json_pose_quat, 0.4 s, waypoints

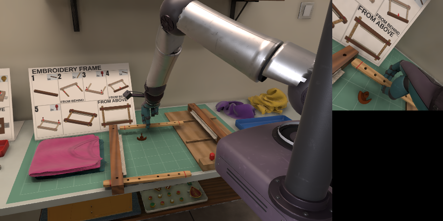R 695 144 40, -3 0 -100, 99 -15 -3, 19, tips 15 29 124, 24 63 125, 6 63 125, -10 43 56, -22 42 51. Base. Camera -244 441 538, 85 -35 -40, -37 -93 2
{"arm": {"position": [0.695, 0.144, 0.040], "rotation": [0.010, -0.758, -0.653, 0.008], "gripper": 0.019, "thumb": [0.015, 0.029, 0.124], "index": [0.024, 0.063, 0.125], "middle": [0.006, 0.063, 0.125], "ring": [-0.010, 0.043, 0.056], "little": [-0.022, 0.042, 0.051]}, "base": [0.000, 0.000, 0.000]}

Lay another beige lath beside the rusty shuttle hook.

{"arm": {"position": [0.695, 0.145, 0.026], "gripper": 0.004, "thumb": [0.017, 0.051, 0.117], "index": [0.022, 0.051, 0.121], "middle": [0.006, 0.052, 0.120], "little": [-0.021, 0.041, 0.051]}}
